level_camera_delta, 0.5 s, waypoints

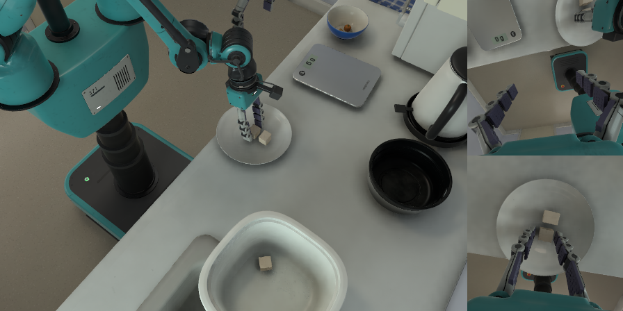R 47 848 595, 17 98 -12, -59 0 -81, 41. L 47 674 794, 0 100 0, -59 0 -81, 116. Camera 878, 0 86 52, 100 1 0

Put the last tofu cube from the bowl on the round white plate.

R501459477501503500500 L500500500500500500500
